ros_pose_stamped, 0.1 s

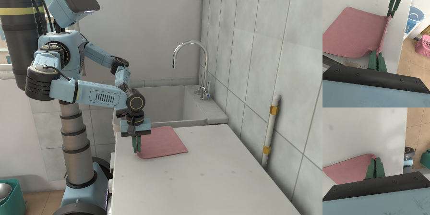R 360 -522 891, 0 0 -100, -100 -4 0, 4. L 348 -325 885, 22 -77 -60, -97 -23 -6, 3. Camera 351 -1358 1427, 12 91 -40, 99 -13 -1
right_pose: {position: {x: 0.3598, y: -0.5223, z: 0.8906}, orientation: {x: -0.722, y: 0.692, z: 0.000, w: 0.003}}
right_gripper: {position: 0.0038}
left_pose: {position: {x: 0.3476, y: -0.3249, z: 0.8846}, orientation: {x: 0.694, y: -0.564, z: 0.367, w: 0.257}}
left_gripper: {position: 0.0028}

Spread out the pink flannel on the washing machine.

right_pose: {position: {x: 0.3484, y: -0.5227, z: 0.8786}, orientation: {x: -0.722, y: 0.692, z: 0.000, w: 0.003}}
right_gripper: {position: 0.0438}
left_pose: {position: {x: 0.3364, y: -0.3252, z: 0.8726}, orientation: {x: 0.694, y: -0.564, z: 0.361, w: 0.265}}
left_gripper: {position: 0.0428}
